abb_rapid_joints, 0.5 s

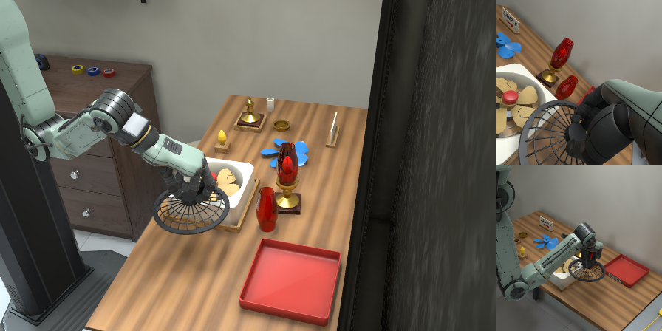R joints 8 3 124 20 -94 -25, 537 21 156, 0 2 -100, 91 42 1, 28, tips 20 33 148, 31 79 150, 7 81 150, -14 51 68. Torso joints 680. Base. Camera 1110 -682 897, -41 69 -60, 88 48 -4
MoveAbsJ [8.4,3.2,123.6,20.0,-94.1,-25.4], vmax, fine, tool0;
g_MoveTo 28.0;
Set_thumb [19.6,32.7,148.4];
Set_index [31.0,78.9,149.7];
Set_middle [6.8,80.6,150.1];
Set_ring [-13.6,51.4,67.5];
Set_torso [680.0];
Set_base [0.0,0.0,0.0];

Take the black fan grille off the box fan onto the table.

MoveAbsJ [17.7,3.2,109.6,24.6,-84.1,-38.3], vmax, fine, tool0;
g_MoveTo 13.1;
Set_thumb [24.6,74.7,131.2];
Set_index [27.8,56.6,141.6];
Set_middle [6.7,58.4,140.7];
Set_ring [-13.5,50.6,68.0];
Set_base [0.3,0.0,0.0];
